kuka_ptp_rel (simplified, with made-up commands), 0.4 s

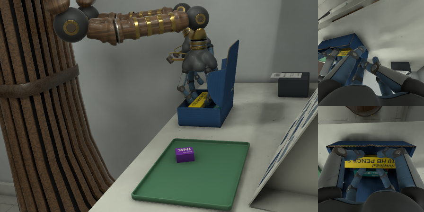R joints -56 12 25 82 -5 -93 -12, 518 77 864, -1 -1 -100, 73 69 -1, 60, tips 0 -41 177, 38 -1 177, -1 39 177, -38 0 177. L joints -10 -18 21 111 27 -74 -76, 500 265 901, 39 -28 -88, -34 84 -42, 0, tips 0 -28 161, 32 -5 189, -1 -36 190, -24 -3 188. Torso joints 623. Base. Camera 837 -1153 1254, -35 89 -30, 94 34 -9

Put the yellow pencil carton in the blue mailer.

R: PTP_REL {A1 1.15, A2 0.99, A3 -0.22, A4 -6.16, A5 -0.37, A6 5.22, A7 -0.35}
R: GRIP(44.7)
R: SET_index({index_x 0.5, index_y -1.4, index_z 0.0})
R: SET_middle({middle_x -1.5, middle_y 0.9, middle_z 0.4})
R: SET_ring({ring_x -1.0, ring_y 1.3, ring_z 0.5})
